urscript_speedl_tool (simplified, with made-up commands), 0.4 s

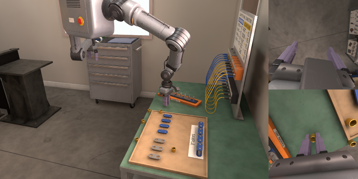R 197 669 1256, 0 100 0, -65 0 -76, 18. L -397 531 1916, 0 100 0, 73 0 -68, 94. Base. Camera 1539, -1 41 91, 100 2 0

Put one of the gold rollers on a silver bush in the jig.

right: speedl(in_tool([0.000, 0.000, -0.054, 0.00, 0.00, 0.00]), a=5)
right: rq_move(255)
left: speedl(in_tool([0.000, 0.000, 0.000, 0.00, 0.00, 0.00]), a=5)
left: rq_move(0)
set_base([0.000, 0.000, 0.000])
